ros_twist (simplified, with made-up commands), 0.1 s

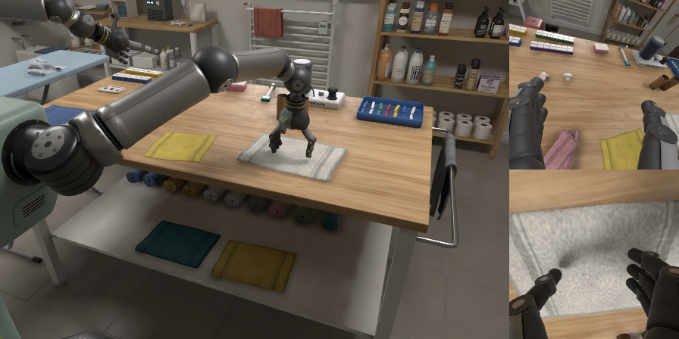R 668 -514 883, 10 5 -99, 6 100 5, 90, tips 0 -55 145, 23 53 147, 0 53 147, -23 53 147. L 738 74 1111, 81 -20 -55, -10 -97 20, 126, tips 0 76 145, 23 -74 147, 0 -74 147, -23 -74 147. Camera -398 -818 1466, 80 32 -51, 37 -93 -1

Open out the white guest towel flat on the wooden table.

right_twist: {linear: {x: 0.003, y: -0.004, z: -0.016}, angular: {x: 0.00, y: 0.00, z: 0.00}}
right_gripper: {position: 0.090}
right_thumb: {thumb_x: 0.000, thumb_y: 0.000, thumb_z: 0.000}
right_index: {index_x: 0.000, index_y: 0.000, index_z: 0.000}
right_middle: {middle_x: 0.000, middle_y: 0.000, middle_z: 0.000}
right_ring: {ring_x: 0.000, ring_y: 0.000, ring_z: 0.000}
left_twist: {linear: {x: 0.000, y: 0.000, z: 0.000}, angular: {x: 0.00, y: 0.00, z: 0.00}}
left_gripper: {position: 0.126}
left_thumb: {thumb_x: 0.000, thumb_y: 0.000, thumb_z: 0.000}
left_index: {index_x: 0.000, index_y: 0.000, index_z: 0.000}
left_middle: {middle_x: 0.000, middle_y: 0.000, middle_z: 0.000}
left_ring: {ring_x: 0.000, ring_y: 0.000, ring_z: 0.000}
